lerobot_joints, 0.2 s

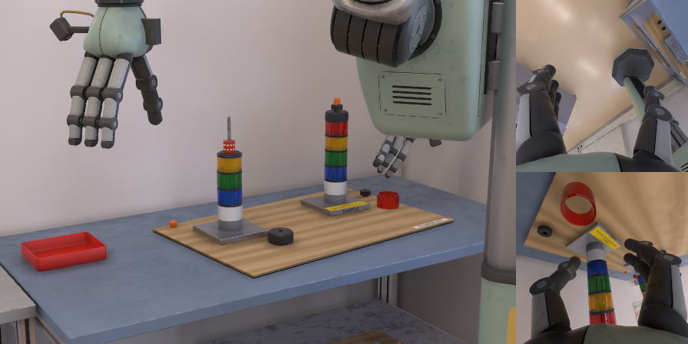R joints 84 116 -114 95 -39 24 -37, 299 -625 123, 46 27 -85, -38 92 8, 66, tips 0 -42 145, 23 41 147, 0 41 147, -23 103 129. L joints 14 130 -5 127 -72 37 -144, 338 445 407, 0 0 -100, 0 -100 0, 126, tips 0 76 145, 23 -74 147, 0 -74 147, -23 -74 147. Torso joints 795. Base. Camera -246 1357 608, 39 -89 -24, -92 -40 0
{"right_j1.pos": 84.2, "right_j2.pos": 115.5, "right_j3.pos": -113.9, "right_j4.pos": 95.4, "right_j5.pos": -39.0, "right_j6.pos": 24.3, "right_j7.pos": -37.1, "right_grip.pos": 52, "right_thumb_x.pos": 0.0, "right_thumb_y.pos": -42.3, "right_thumb_z.pos": 144.7, "right_index_x.pos": 23.0, "right_index_y.pos": 40.7, "right_index_z.pos": 146.7, "right_middle_x.pos": 0.0, "right_middle_y.pos": 41.2, "right_middle_z.pos": 146.6, "right_ring_x.pos": -23.0, "right_ring_y.pos": 102.7, "right_ring_z.pos": 128.9, "left_j1.pos": 13.5, "left_j2.pos": 130.0, "left_j3.pos": -5.3, "left_j4.pos": 126.9, "left_j5.pos": -72.2, "left_j6.pos": 36.8, "left_j7.pos": -144.0, "left_grip.pos": 100, "left_thumb_x.pos": 0.0, "left_thumb_y.pos": 75.7, "left_thumb_z.pos": 144.9, "left_index_x.pos": 23.0, "left_index_y.pos": -74.1, "left_index_z.pos": 146.5, "left_middle_x.pos": 0.0, "left_middle_y.pos": -74.1, "left_middle_z.pos": 146.5, "left_ring_x.pos": -23.0, "left_ring_y.pos": -74.1, "left_ring_z.pos": 146.5, "t1.pos": 795.0, "forward.pos": 0.0, "left.pos": 0.0, "turn_left.pos": 0.0}

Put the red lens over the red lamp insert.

{"right_j1.pos": 83.4, "right_j2.pos": 112.0, "right_j3.pos": -118.2, "right_j4.pos": 87.2, "right_j5.pos": -35.7, "right_j6.pos": 29.8, "right_j7.pos": -41.5, "right_grip.pos": 53, "right_thumb_x.pos": 0.0, "right_thumb_y.pos": -42.4, "right_thumb_z.pos": 144.7, "right_index_x.pos": 23.0, "right_index_y.pos": 40.6, "right_index_z.pos": 146.7, "right_middle_x.pos": 0.0, "right_middle_y.pos": 41.2, "right_middle_z.pos": 146.6, "right_ring_x.pos": -23.0, "right_ring_y.pos": 102.4, "right_ring_z.pos": 129.3, "left_j1.pos": 13.4, "left_j2.pos": 129.8, "left_j3.pos": -5.4, "left_j4.pos": 127.0, "left_j5.pos": -72.1, "left_j6.pos": 36.5, "left_j7.pos": -143.8, "left_grip.pos": 100, "left_thumb_x.pos": 0.0, "left_thumb_y.pos": 75.7, "left_thumb_z.pos": 144.9, "left_index_x.pos": 23.0, "left_index_y.pos": -74.1, "left_index_z.pos": 146.5, "left_middle_x.pos": 0.0, "left_middle_y.pos": -74.1, "left_middle_z.pos": 146.5, "left_ring_x.pos": -23.0, "left_ring_y.pos": -74.1, "left_ring_z.pos": 146.5, "t1.pos": 795.8, "forward.pos": -0.1, "left.pos": 0.0, "turn_left.pos": 0.0}
